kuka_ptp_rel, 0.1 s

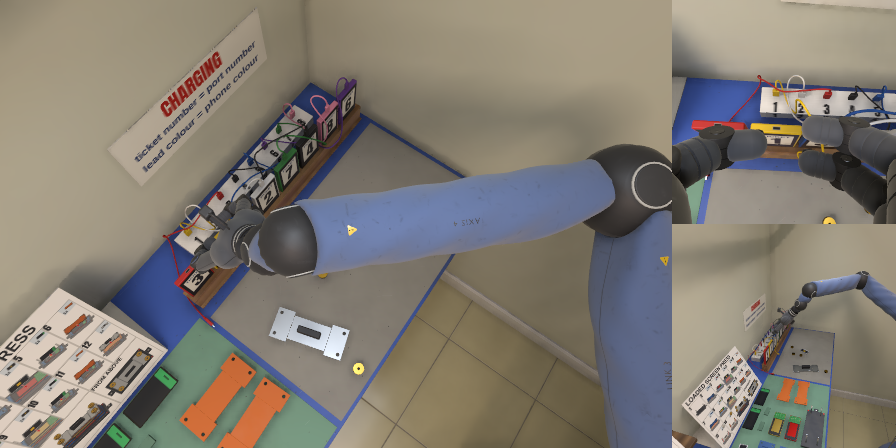R joints 28 111 -28 103 -64 -13 -128, 591 -933 1075, 42 -46 -78, -73 -68 0, 25, tips 0 -25 159, 15 23 160, -15 23 160. Torso joints 596. Base. Camera 427 -610 1880, -8 -35 -94, -98 19 1

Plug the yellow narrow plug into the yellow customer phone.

GRIP(26.0)
